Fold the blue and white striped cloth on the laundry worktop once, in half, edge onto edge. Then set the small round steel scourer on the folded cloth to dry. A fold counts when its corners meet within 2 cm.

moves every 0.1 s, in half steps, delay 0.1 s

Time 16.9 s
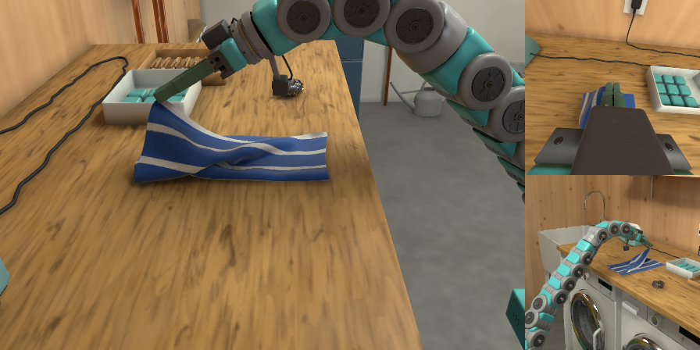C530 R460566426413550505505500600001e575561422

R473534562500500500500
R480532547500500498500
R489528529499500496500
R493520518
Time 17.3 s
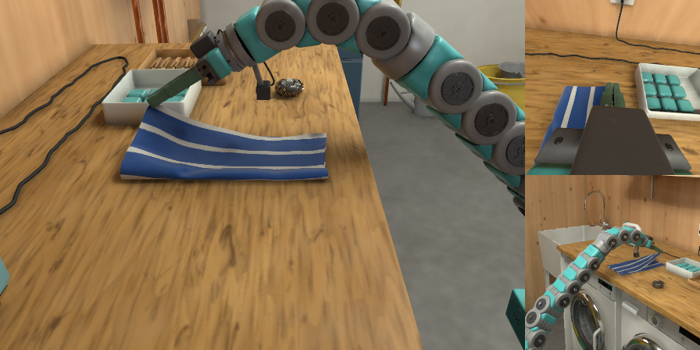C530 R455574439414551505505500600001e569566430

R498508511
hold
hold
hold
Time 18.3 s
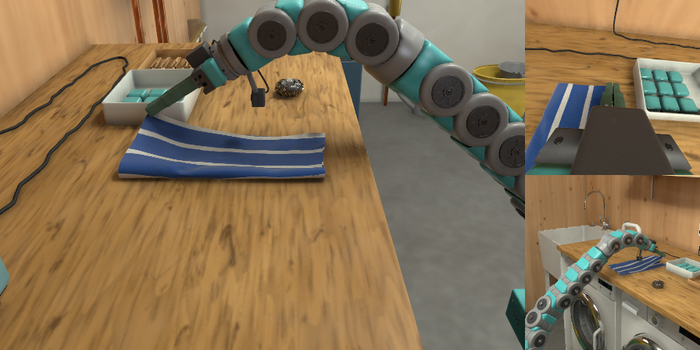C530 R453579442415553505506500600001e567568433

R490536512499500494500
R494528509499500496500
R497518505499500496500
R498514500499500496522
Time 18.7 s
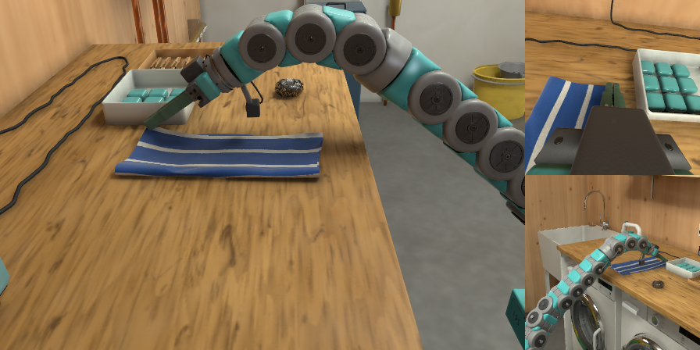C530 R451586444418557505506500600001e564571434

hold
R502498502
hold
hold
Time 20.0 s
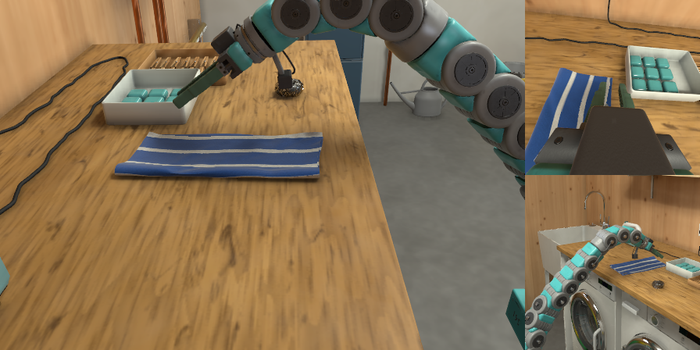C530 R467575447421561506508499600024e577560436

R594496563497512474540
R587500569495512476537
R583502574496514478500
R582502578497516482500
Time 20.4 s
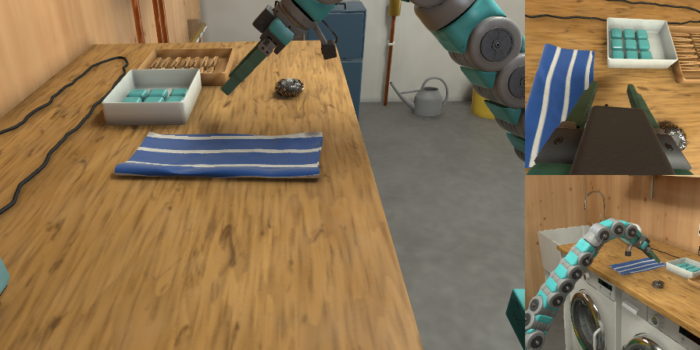C530 R487574459432573510515500599061e586553441

R579506581497516486500
R577512581498518490500
R570518580498518492500
R562520568499514494500
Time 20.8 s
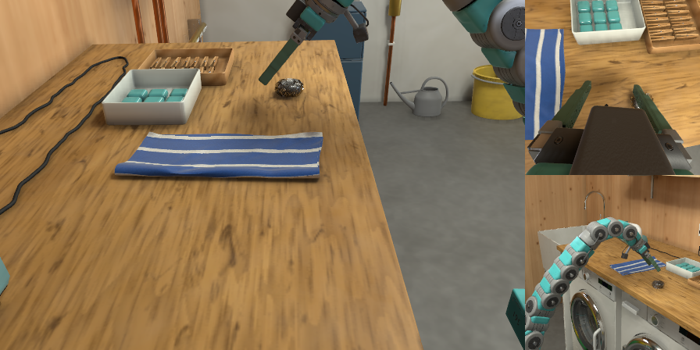C530 R505575476441579517527500596080e597548449

R545518554499512496500
R533510543500510498500
R522512528500506498500
R513508514500504498500
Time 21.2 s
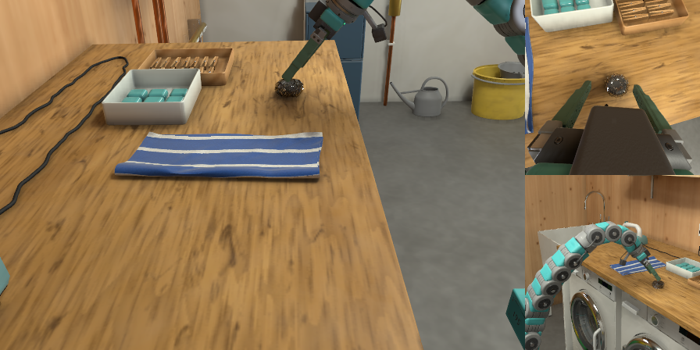C530 R515579489444580522536500593080e607546455

hold
hold
hold
hold
hold
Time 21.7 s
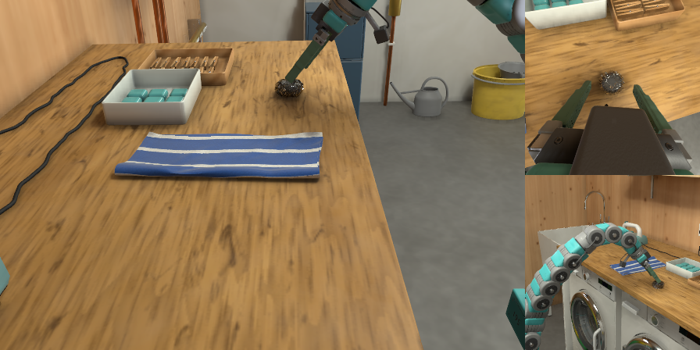C530 R517580491446581523538500592080e608546456

hold
R502498500
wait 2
R496512503
R489524504
R483528507500500502500
R483528507
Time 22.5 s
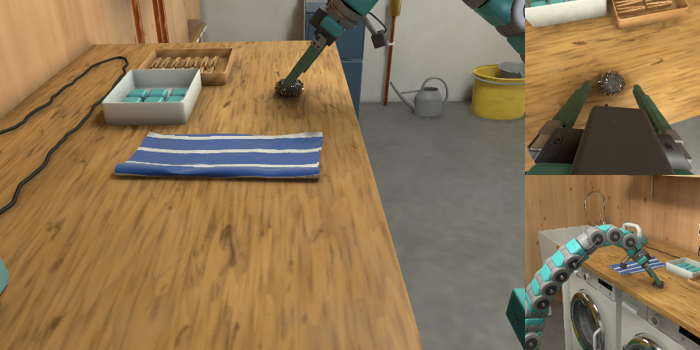C530 R515583491446581523538500592080e607547457

R489524506
R493516503
R496506503500500502500
hold
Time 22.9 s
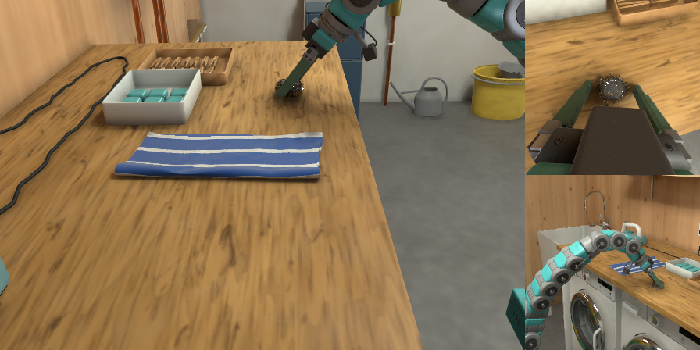C530 R512589492445581523538500592080e606549458

hold
R502496500500500500460
hold
hold
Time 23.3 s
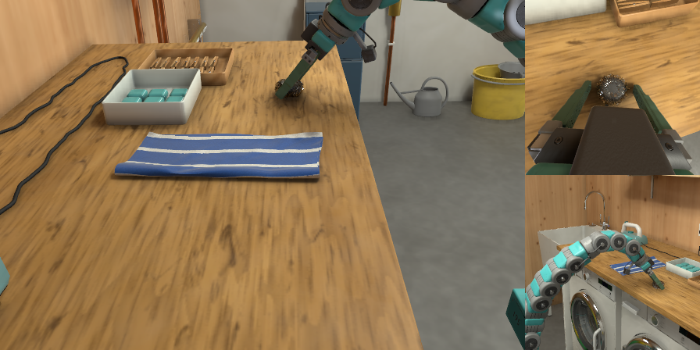C530 R512589492445580523538500592080e606549458

hold
hold
hold
hold
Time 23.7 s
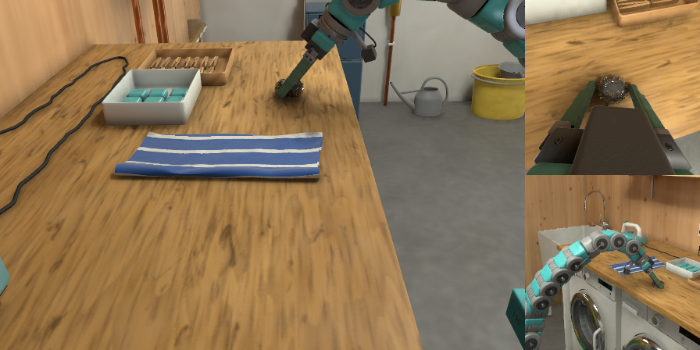C530 R512589492445580523538500592061e606549458

hold
hold
hold
hold
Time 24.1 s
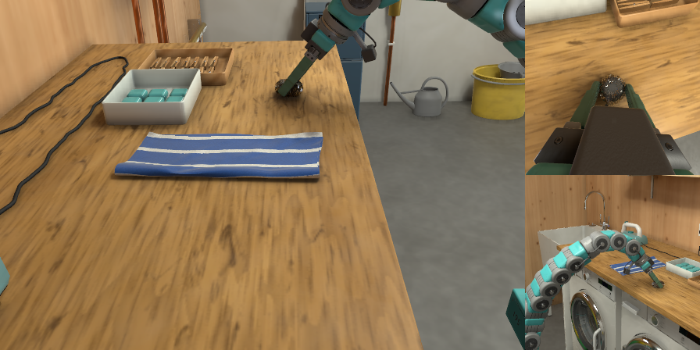C530 R512589492445580523538500592047e606549458

hold
hold
R502476491500498500500
R500452480500498500496
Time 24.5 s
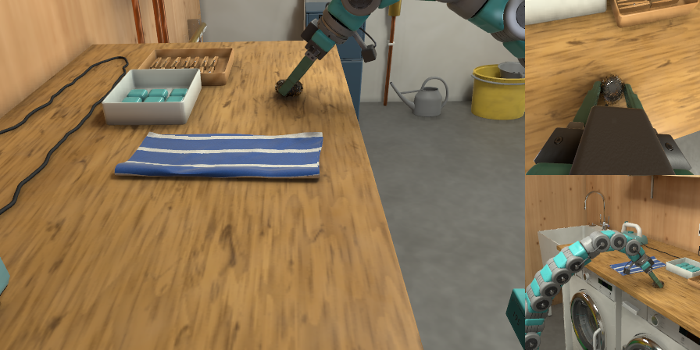C530 R512589492445580523538500592043e606549458

R489450451500496500500
R477460421500494500500
R468470406500492500500
R463478405500492500500
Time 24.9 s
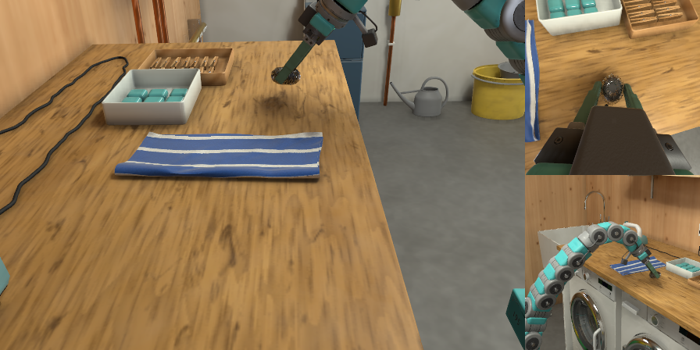C530 R509579482444580521535500594042e601547451

R459490404500490500500
R457494402500490500500
R458498406500490502500
R455504405501490504500
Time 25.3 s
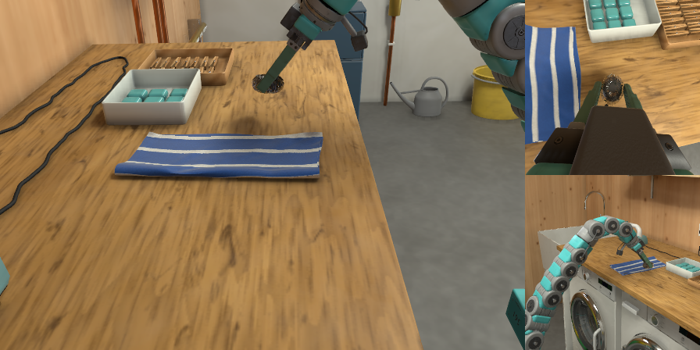C530 R500576460443580518529499596042e591550439

R458508406501490506500
R458512410500490508500
R465520423499492504500
R473528442
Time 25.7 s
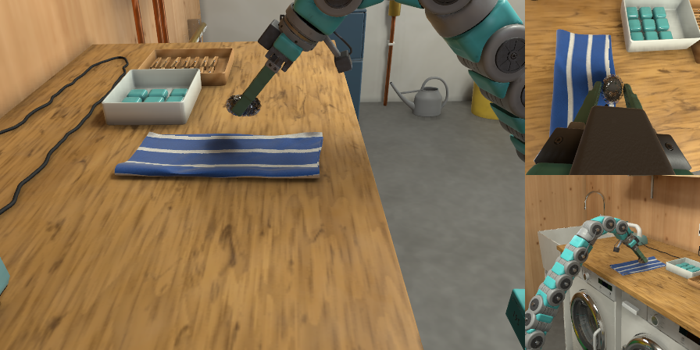C530 R489578439439578514521500598041e585553428

R481536465500496498500
R492536481499496496500
R498528492497498496500
R499520494497500496528
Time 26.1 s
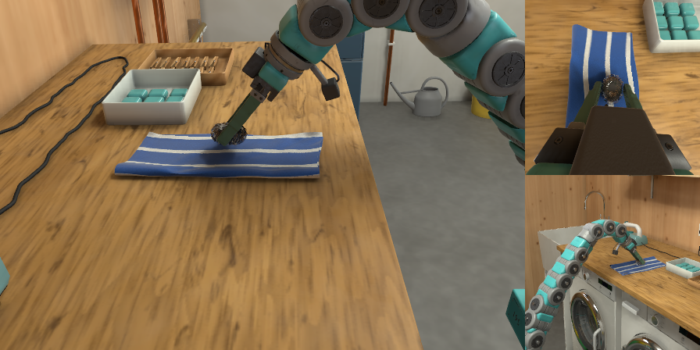C530 R485586430440579512519499598041e582555423

R500510498
hold
hold
hold
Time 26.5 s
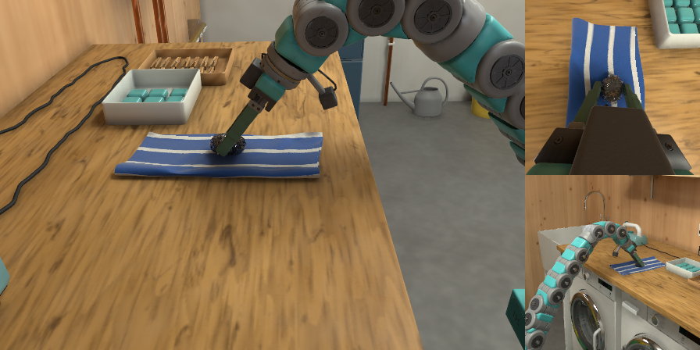C530 R484588429441580511519500598047e581556423

hold
hold
hold
R504494501500500500510
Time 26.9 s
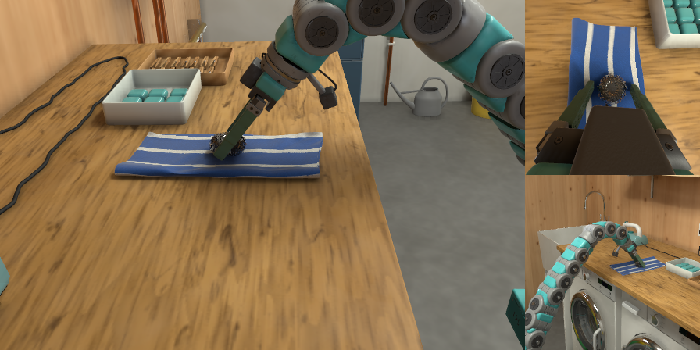C530 R484588429441580511519500598069e581556423

R514476499500500502500
R526454497501500504500
R546432495501500506500
R559422491501500506500
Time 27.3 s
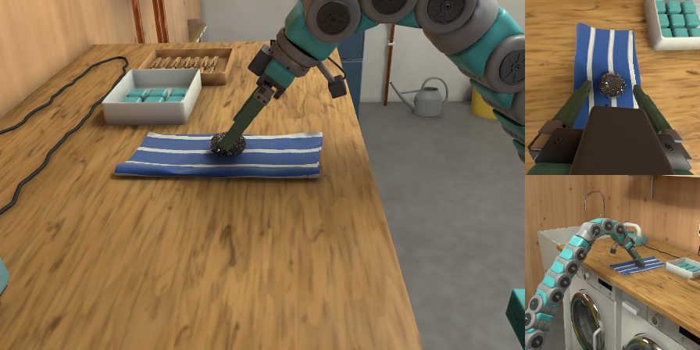C530 R488582428440579512519500598079e583554423

R561428490501500506500
R551444492501500504500
R540462496500500502500
R528476497500500502500
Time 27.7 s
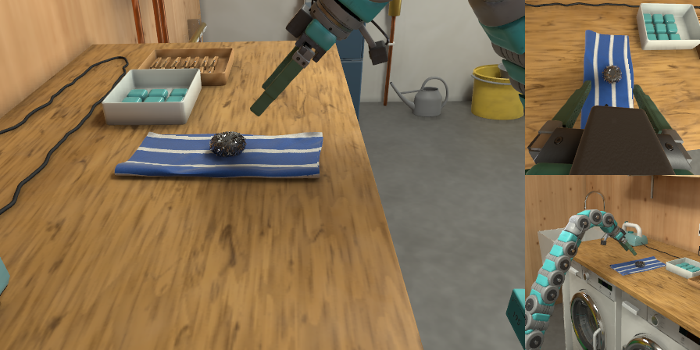C530 R500568426437576512519500598079e594547421

R516488499
R506494501
hold
hold
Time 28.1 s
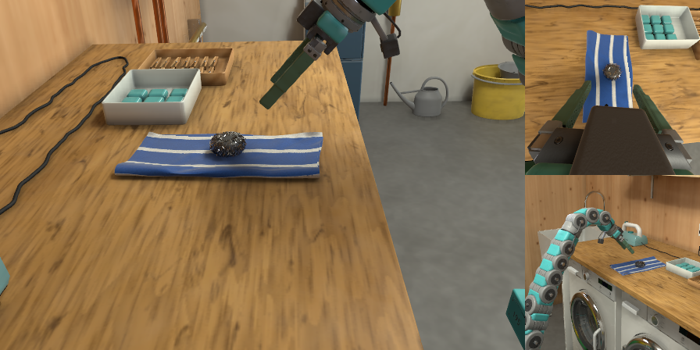C530 R503566425436576512519500598079e598546421

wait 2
R503498504
hold
R503496504
hold
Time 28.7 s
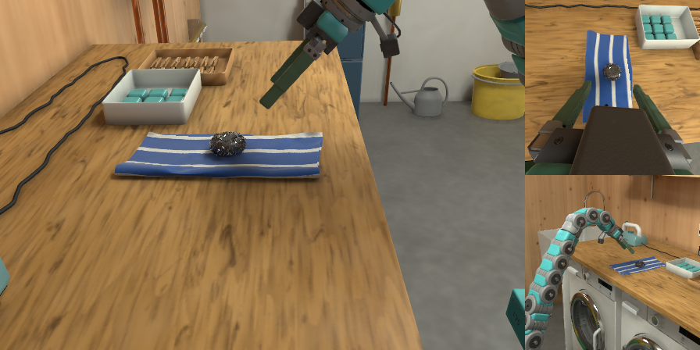C530 R503566425436576512519500598079e598546421

hold
hold
hold
hold
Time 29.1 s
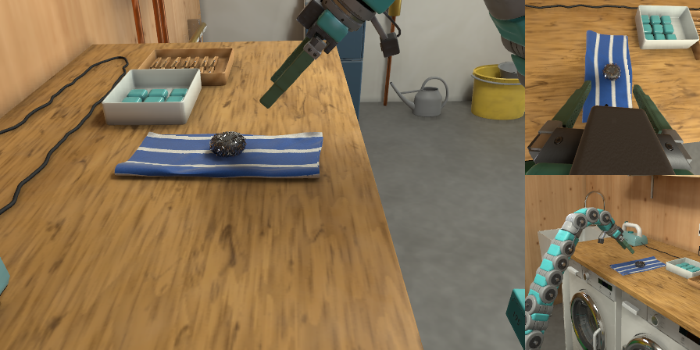C530 R503566425436576512519500598079e597546421

hold
hold
hold
hold
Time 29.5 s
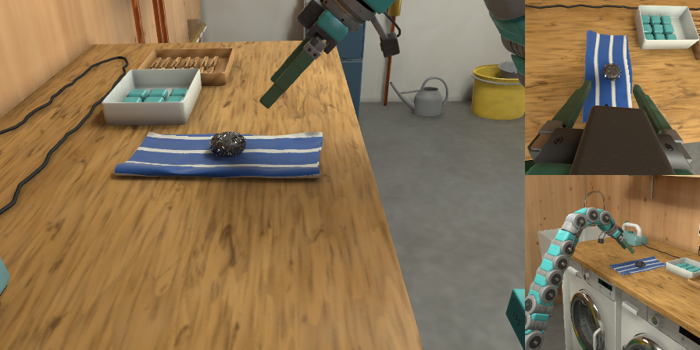C530 R503566425436576512519500598079e597546421

done
